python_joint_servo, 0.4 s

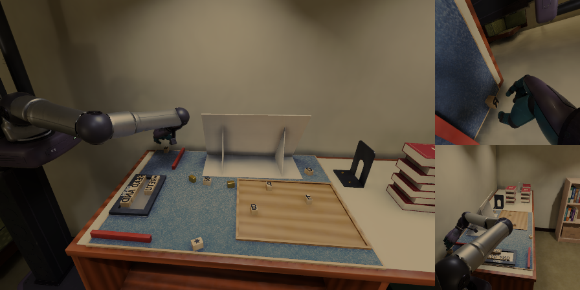R joints 17 93 81 74 -40 82 -146, 460 293 64, -4 59 -81, -100 -6 0, 25, tips 15 19 124, 15 75 126, 7 43 74, -10 40 66, -21 39 59. Torso joints 725. Base. Camera 825 -684 544, -9 89 -44, 100 10 -1
arm.servo_j([0.296, 1.630, 1.413, 1.298, -0.705, 1.433, -2.553])
arm.gripper.move(0.025)
arm.move_thumb(0.015, 0.019, 0.124)
arm.move_index(0.015, 0.075, 0.126)
arm.move_middle(0.007, 0.043, 0.074)
arm.move_ring(-0.010, 0.040, 0.066)
arm.move_little(-0.021, 0.039, 0.059)
torso.move(0.725)
base.move(0.000, 0.000, 0.000)

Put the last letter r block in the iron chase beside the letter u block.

arm.servo_j([0.285, 1.669, 1.386, 1.264, -0.727, 1.427, -2.597])
arm.gripper.move(0.018)
arm.move_thumb(0.015, 0.025, 0.124)
arm.move_index(0.015, 0.067, 0.125)
arm.move_ring(-0.010, 0.040, 0.065)
